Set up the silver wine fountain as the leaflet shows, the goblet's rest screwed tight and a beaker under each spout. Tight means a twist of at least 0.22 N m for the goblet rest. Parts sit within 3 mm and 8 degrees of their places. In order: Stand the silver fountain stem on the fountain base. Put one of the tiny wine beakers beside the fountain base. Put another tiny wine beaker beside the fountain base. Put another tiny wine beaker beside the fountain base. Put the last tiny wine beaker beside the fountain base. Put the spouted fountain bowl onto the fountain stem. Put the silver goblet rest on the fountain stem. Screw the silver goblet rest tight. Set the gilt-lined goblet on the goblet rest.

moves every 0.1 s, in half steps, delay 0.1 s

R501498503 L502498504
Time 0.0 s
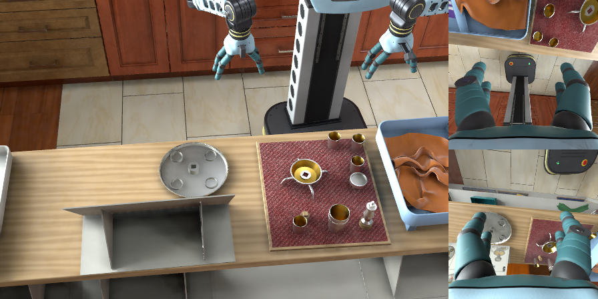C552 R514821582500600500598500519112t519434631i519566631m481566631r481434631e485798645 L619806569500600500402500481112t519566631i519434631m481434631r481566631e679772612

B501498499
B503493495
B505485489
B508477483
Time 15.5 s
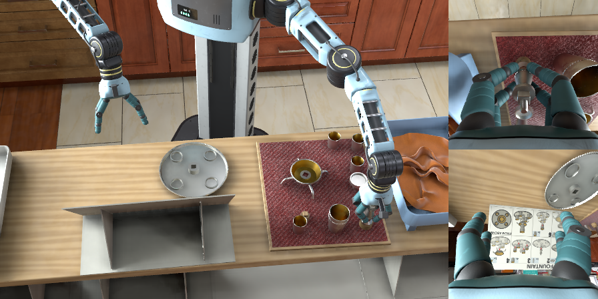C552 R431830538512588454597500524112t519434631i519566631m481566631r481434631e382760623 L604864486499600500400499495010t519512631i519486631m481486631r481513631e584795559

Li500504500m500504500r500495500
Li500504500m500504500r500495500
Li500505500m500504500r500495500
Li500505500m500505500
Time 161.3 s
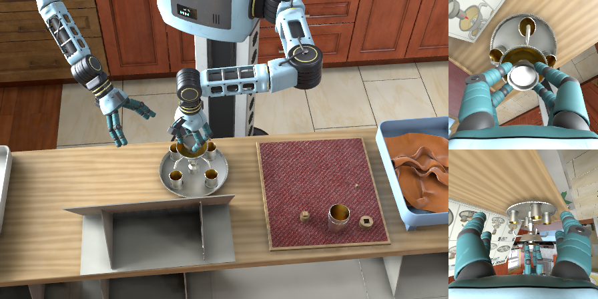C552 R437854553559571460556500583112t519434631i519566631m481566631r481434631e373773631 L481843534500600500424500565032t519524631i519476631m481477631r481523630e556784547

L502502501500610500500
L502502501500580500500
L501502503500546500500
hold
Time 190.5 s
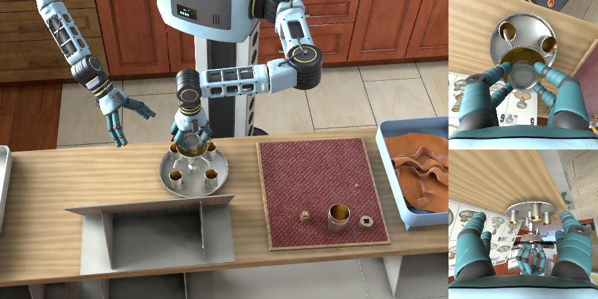C552 R437854553559571460556500583112t519434631i519566631m481566631r481434631e373773631 L481844534500600500595499531032t519524630i519476631m481478631r481523631e556784547

L502500501t499489497i501519494m501517494r501482494
L501498503t500501500i500501500m500501500r500501500
Lt500502500i500498500m500498500r500502500
Lt500504500i500496500m500496500r500504500
Lt500506500i500493500m500492500r500506500
L502498501t499507501i500493500m500492500r500507500
Lt499504501i500496500
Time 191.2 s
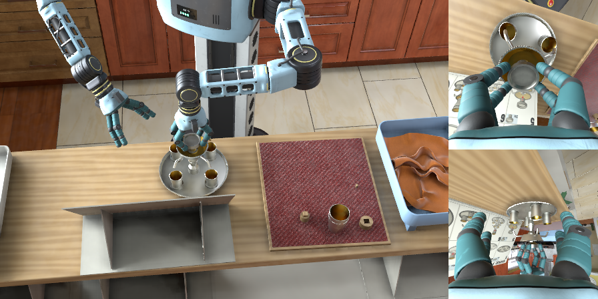C552 R437854553559571460556500583112t519434631i519566631m481566631r481434631e373773631 L481844534500600500595499531041t519528630i519471631m481473631r481528631e556784547

Lm500498500r500502500
L502500501500476500500
L501500503500434500500
L501500503500394500500
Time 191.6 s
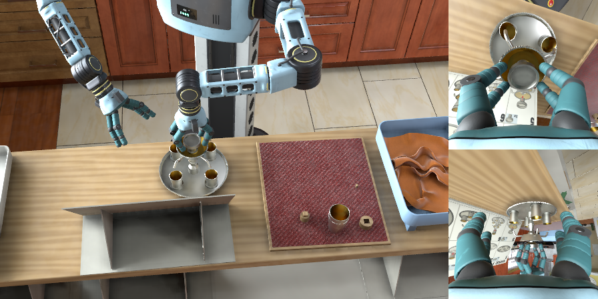C552 R437854553559571460556500583112t519434631i519566631m481566631r481434631e373773631 L481844533500600500594499534049t518532631i519467631m481468631r481532631e556784547

L501498503500370500500
L502498501499362502500
L502498501499360502500
L502500501500360500500
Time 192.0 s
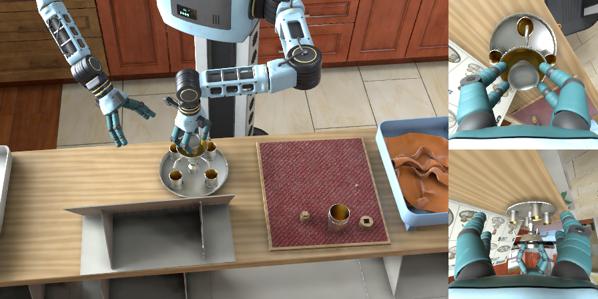C552 R437854553559571460556500583112t519434631i519566631m481566631r481434631e373773631 L481844534500600501555499584049t518532631i519467631m481468631r481532631e556784547

L502500501500358500500
L501500503500358500500e496492500
L501498503500358500500
L501498503500360500500
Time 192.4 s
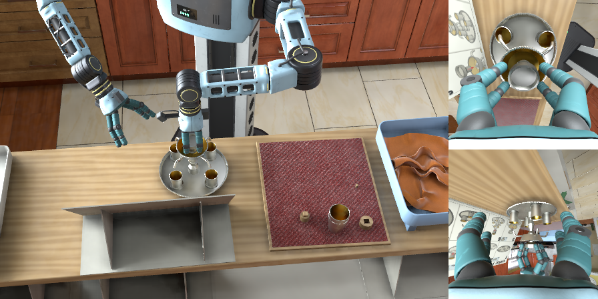C552 R437854553559571460556500583112t519434631i519566631m481566631r481434631e373773631 L481844533500600500478500597049t518532631i519467631m481468631r481532631e556784547

L502498501500360500500
L502498501498360499500
L502500501498358499500
L502500501500358500500
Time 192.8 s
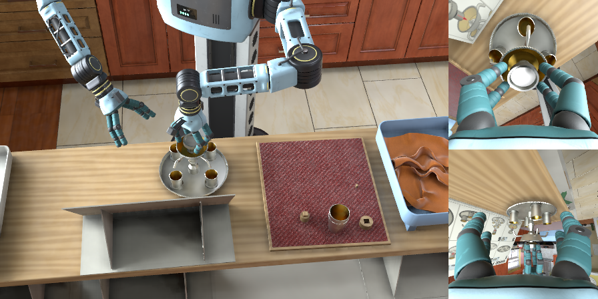C552 R437854553559571460556500583112t519434631i519566631m481566631r481434631e373773631 L481844534500600500415500552049t518532631i519467631m481468631r481532631e556783547

L501500503500358500500
L501498503500358500500e496494500
L501498503500360500500
L502498501500360500500
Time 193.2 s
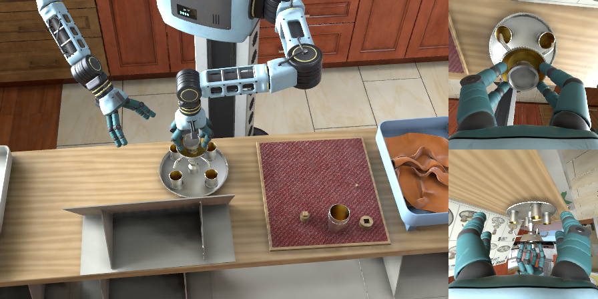C552 R437854553559571460556500583112t519434631i519566631m481566631r481434631e373773631 L481844534500600500403500474049t518532631i519467631m481468631r481532631e556783547

L502500501500360500500
L503500502500382500500
L503500502500424500500
hold
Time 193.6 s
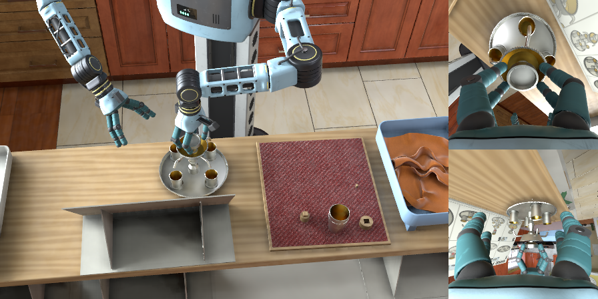C552 R437854553559571460556500583112t519434631i519566631m481566631r481434631e373773631 L481844534500600500442500418049t518532631i519467631m481468631r481532631e556783547

hold
hold
hold
Lt500495500i500505500m500505500r500495500
hold
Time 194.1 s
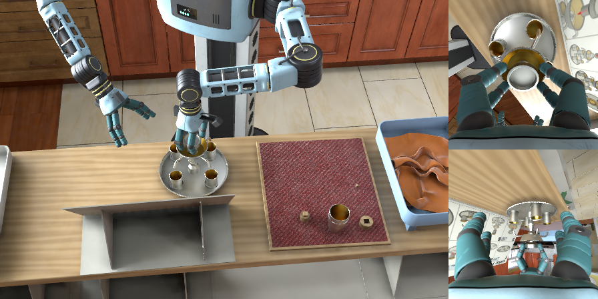C552 R437854553559571460556500583112t519434631i519566631m481566631r481434631e373773631 L481844534500600500463500407049t518532631i519467631m481468631r481532631e556783547

Lt500495500i500505500
Lt500494500i500506500m500505500r500495500
Lt500494500i500506500m500505500r500495500
Lt500497500i500506500m500499500
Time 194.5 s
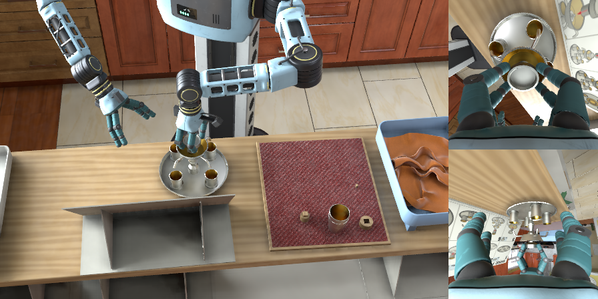C552 R437854553559571460556500583112t519434631i519566631m481566631r481434631e373773631 L481844534500600500463500407038t518527631i519473631m481472631r481527631e556783547

Lt500495499i500508498m500507499r500493499
Lt500486495i500521492m500522493r500480493
Lt500482493i500527489m500528490r500475490
Lt500484494m500525491
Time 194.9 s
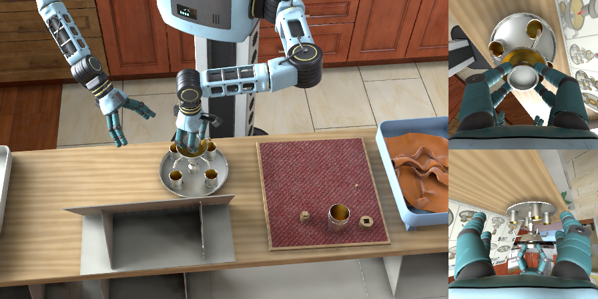C552 R437854553559571460556500583112t519434631i519566631m481566631r481434631e373773631 L481844534500600500463500407030t519523631i519476631m481475631r481524631e556783547

Lm500525491r500476491
Lt500485495i500526490m500526490r500475491
Li500527489r500474490
Lt499484494m500527489
Li500528488m500528489r500473489
Lt499484494m500528488
Lt499483494i500529487m500529488r500472488
Li500530487r500471488
Lm500530487r500470487
Lt499482493i500531486m500531486
Lr500469486
L501500503500508500500t499481493i500532485m500532486
L501502503500520500500i501533485m501533485r501468485
L501502503500544500500t499480492i501533484r501467484
L501504503500572500500m501533484
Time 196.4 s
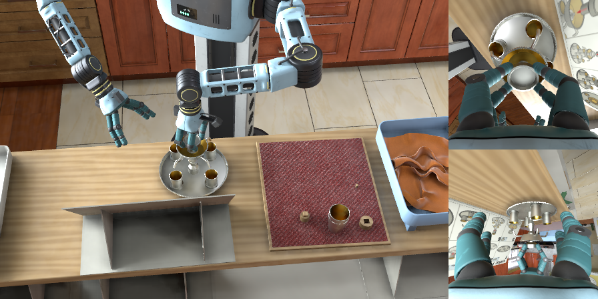C552 R437854553559571460556500583112t519434631i519566631m481566631r481434631e373773631 L481844534500600500459500409029t519522630i519477631m481476631r481524630e556783547

L501504503500574500500
L501502503500554500500
hold
hold
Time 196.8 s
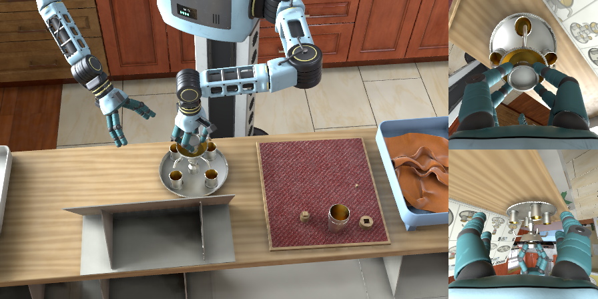C552 R437854553559571460556500583112t519434631i519566631m481566631r481434631e373773631 L481844534500600500430500429029t519522630i519477631m481476630r481524630e556783547

hold
hold
L502504501500514500500
L502504501500530500500e496496500
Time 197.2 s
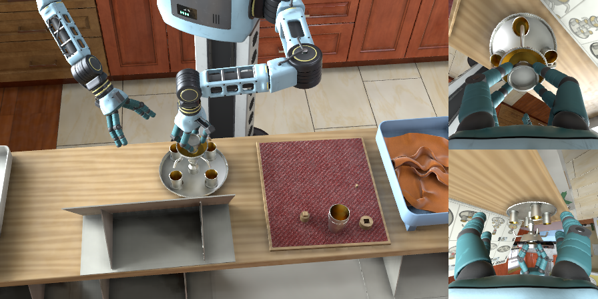C552 R437854553559571460556500583112t519434631i519566631m481566631r481434631e373773631 L481844534500600500427500432029t519521630i519477631m481476630r481524630e556783547

L502504501500560500500
L501504503500578500500
L501504503500566500500
L502504501500540500500
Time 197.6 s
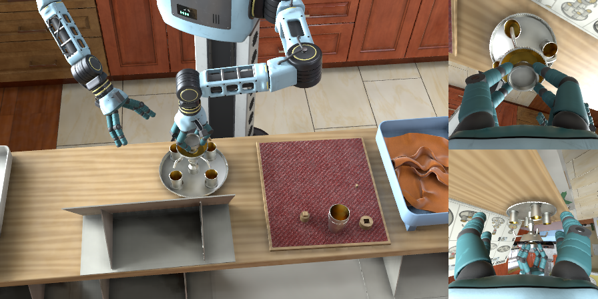C552 R437854553559571460556500583112t519434631i519566631m481566631r481434631e373773631 L481844534500600500409500458029t519521630i519477631m481476630r481524630e556783547

hold
Li501533484m501533484r501467484
hold
Li501533484m501533484r501467484
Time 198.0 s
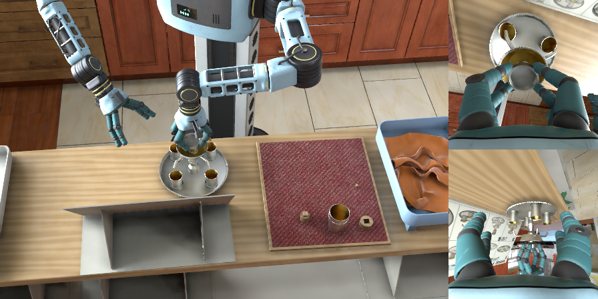C552 R437854553559571460556500583112t519434631i519566631m481566631r481434631e373773631 L481844534500600500405500469029t519521630i519477631m481476630r481524630e556783547

L501504503500508500500i501533484m501533484r501467484
L501504503500520500500t499481493i501533484m501533484r501467484
L501504503500544500500i501533484m501533484r501467484
L502504501500572500500i501533484m501534484r501467484
L502504501500574500500i501533484m501534484r501467484
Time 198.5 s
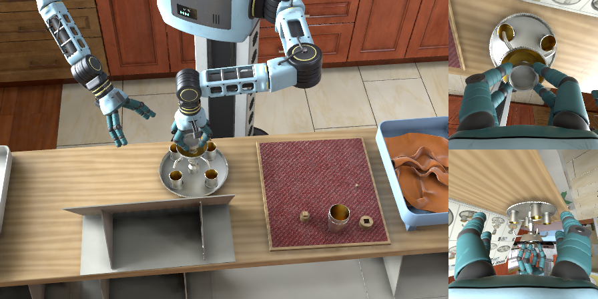C552 R437854553559571460556500583112t519434631i519566631m481566631r481434631e373773631 L481844534500600500402500478029t519522630i519477631m481476630r481524630e556783547

L502504501500554500500i502533484m502534484r502467484
Li502533484m502533484r502467484
Li502533484m502533484r502467484
Li502533484m502533484r502467484
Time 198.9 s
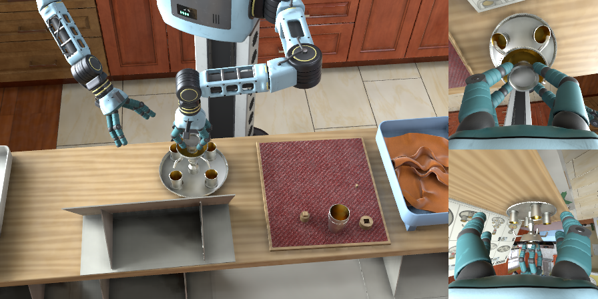C552 R437854553559571460556500583112t519434631i519566631m481566631r481434631e373773631 L481844534500600500401500511029t519522630i519477631m481476630r481524630e556783547

Li502533484m502534484r502467484
L502502501500502500500i502533484m502534484r502467484
L502502501500514500500i502533484m502533484r502467484
L502502501500530500500i502533484m502533484r502467484
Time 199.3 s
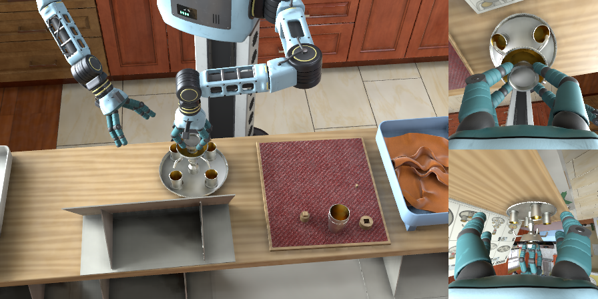C552 R437854553559571460556500583112t519434631i519566631m481566631r481434631e373773631 L481844534500600500401500512029t519522630i519477631m481476630r481524630e556783547

L502504501500558500500i502533484m502534484r502467484
L502504501500578500500i502533484m502534484r502467484
L502504501500566500500i502533484m502534484r502467484
Li502533484m502533484r502467484
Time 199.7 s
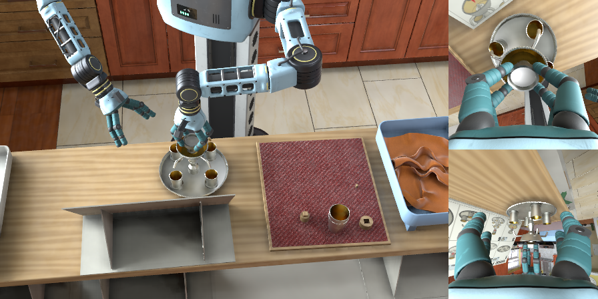C552 R437854553559571460556500583112t519434631i519566631m481566631r481434631e373773631 L481844534500600500410500543029t519522630i519477631m481476630r481524630e556784547

Li502533484m502533484r502467484
Li502533484m502533484r502467484
Li502533484m502533484r502467484
Li502533484m502534484r502467484
L503504502500508500500i502533484m502534484r502467484
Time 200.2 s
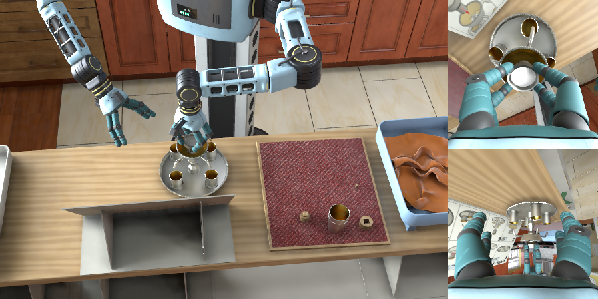C552 R437854553559571460556500583112t519434631i519566631m481566631r481434631e373773631 L481844534500600500415500553029t519522630i519477631m481476630r481524630e556784547

L502504501500522500500i502533484m502533484r502467484
L502504501500544500500i502533484m502534484r502467484
L502504501500572500500i502533484m502534484r502467484e500500500
L502504501500574500500i502533484m502533484r502467484
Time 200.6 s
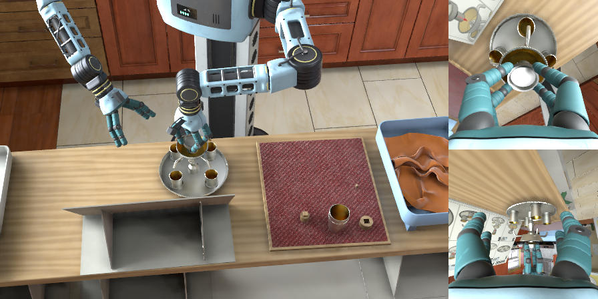C552 R437854553559571460556500583112t519434631i519566631m481566631r481434631e373773631 L481844534500600500424500564029t519522630i519477631m481476630r481524630e556784547

L502504501500554500500i502533484m502533484r502467484
Li502533484m502534483r502467484
Li502533484m502534483r502467484
Li503533484m503533484r503467484
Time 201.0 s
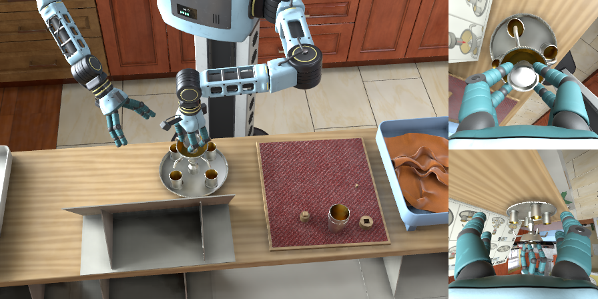C552 R437854553559571460556500583112t519434631i519566631m481566631r481434631e373773631 L481844534500600500445500584028t519522630i519477631m481476630r481524630e556784547

Li503533484m503533484r503467484
L503504499500502500500i503533484m503533484r503467484
L503504499500514500500t498481493i503533484m503533484r503467484
L503504499500530500500i503533484m503534483r503467483
L503504502500560500500i503533485m503533484r503467484
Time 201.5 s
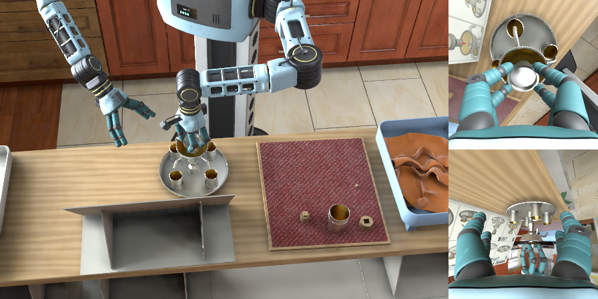C552 R437854553559571460556500583112t519434631i519566631m481566631r481434631e373773631 L481844534500600500446500584028t519522630i519477630m481476630r481524630e556784547

L503504502500580500500i503533485m503534484r503467484
L503504502500570500500i503533484m503534483r503467484
Li503533484m503534483r503467484
Li503533485m503534484r503467484
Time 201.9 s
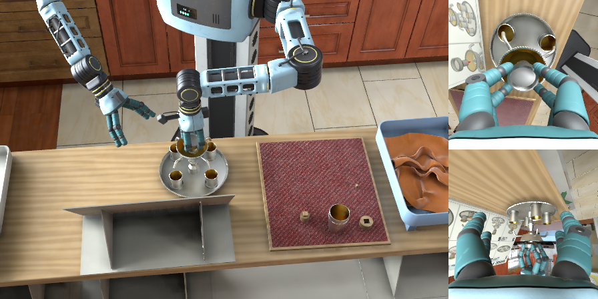C552 R437854553559571460556500583112t519434631i519566631m481566631r481434631e373773631 L481844534500600500480500598029t519522630i519477631m481476630r481523630e556784547

Li503533485m503534484r503467484
Li503533485m503534484r503467484
Li503533484m503534483r503467484
L503502499501508498500i503533484m503534483r503467483
L503502499501520498500i503533485m503534484r503467484
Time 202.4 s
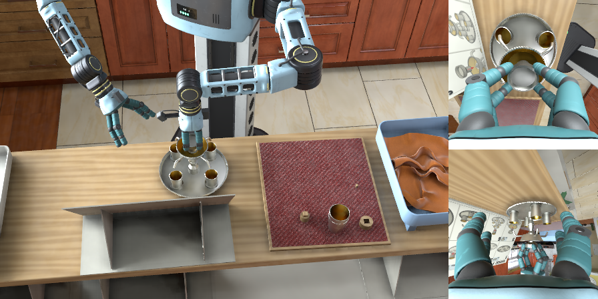C552 R437854553559571460556500583112t519434631i519566631m481566631r481434631e373773631 L481844534500600500488500599029t519522630i519477631m481476630r481523630e556784547

L503502499500546500500i503533485m503534484r503467484
L502502501500574500500i503533484m503534483r503467483
L503502502500578500500i503533484m503534483r503467483e500500500
L502502501500556500500i503533484m503534483r503467483
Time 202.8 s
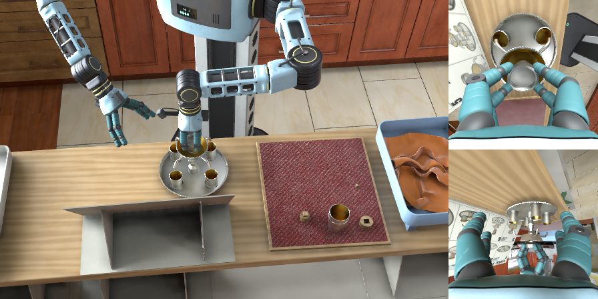C552 R437854553559571460556500583112t519434631i519566631m481566631r481434631e373773631 L481844534500600500508500600029t519522630i519477630m481476630r481523630e556785547

Li503533485m503534484r503467484
Li503533485m503534484r503467484
Li503533484m503534483r503467483
Li503533484m503534483r503467483
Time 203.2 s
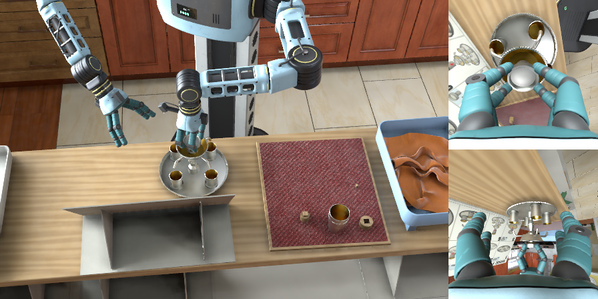C552 R437854553559571460556500583112t519434631i519566631m481566631r481434631e373773631 L481844534500600500532500595029t519522630i519477631m481476630r481523630e556784547

L503502499500502500500i503533484m503534483r503467483
L503502499500514500500t499481494i503533485m503534484r503467484
L504502500500530500500i503533485m503534484r503467484
L502502501500560500500i503533485m503534483r503467484
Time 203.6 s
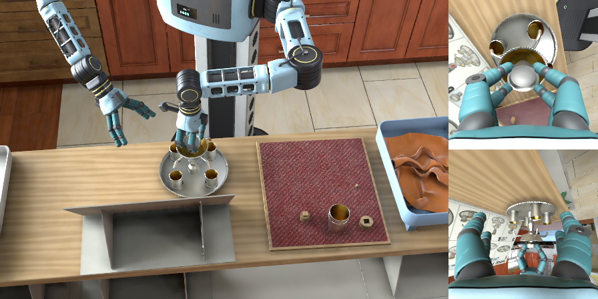C552 R437854553559571460556500583112t519434631i519566631m481566631r481434631e373773631 L481844534500600500536500593029t519522630i519477631m481476630r481523630e556784547

L502502501498582499500i503532484m503534483r503467483
L502502501498570499500i503533484m503534483r503467483
Li503532484m503534483r503467483
Li503532485m503534483r503467484
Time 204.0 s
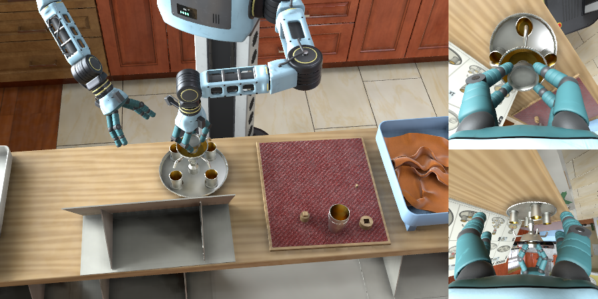C552 R437854553559571460556500583112t519434631i519566631m481566631r481434631e373773631 L481844534500600500568500574029t519522630i519477630m481476630r481524630e556785547

Li503532485m503534483r503467484
L503502499500502500500i503532485m503534483r503467484
Li503532485m503534483r503467484
Li503532485m503534483r503467484
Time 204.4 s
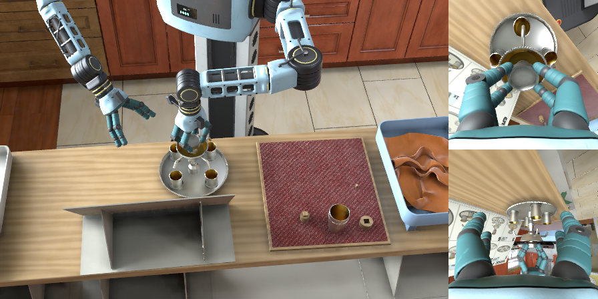C552 R437854553559571460556500583112t519434631i519566631m481566631r481434631e373773631 L481844534500600500571500571029t519522630i519477630m481476630r481524630e556785547

Li503532485m503534483r503467484
L502502501500506500500i503532485m503534483r503467484
L502504501500520500500i503532485m503534483r503467484
L502504501500544500500i504532485m503534483r503467484
L503504499498574499500i504532485m503534483r503467484
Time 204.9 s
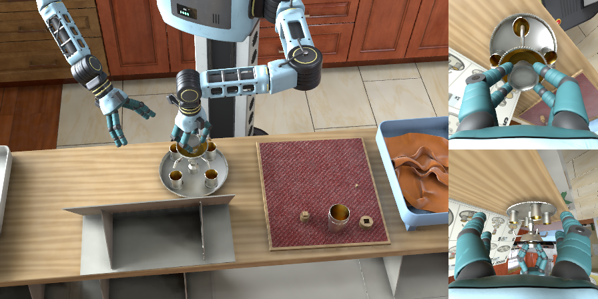C552 R437854553559571460556500583112t519434631i519566631m481566631r481434631e373773631 L481844534500600501573500568029t519522630i519477630m481476630r481524630e556785547

L503504499498578499500i504532485m503534483r504467484e496496500
L503504499498556499500i504532485m504534483r504467484
L503504499500528500500i504532485m504534483r504467484
Li504532485m504534483r504467484
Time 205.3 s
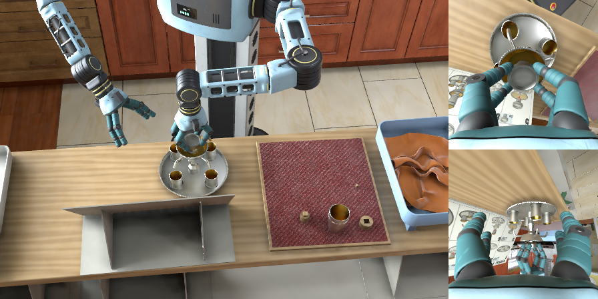C552 R437854553559571460556500583112t519434631i519566631m481566631r481434631e373773631 L481844534500600500592500540029t519522630i519477630m481476630r481524630e556785547

Li504532485m504534483r504467484
Li504532485m504534483r504467484
Lt499485495i503525490m503526489r503474489
L502502501t500495499i501509498m501509498r501491498
L502500501t500501500i500499500m500499500r500501500
Lt500503500i500497500m500497500r500503500
Lt500505500i500495500m500496500r500504500
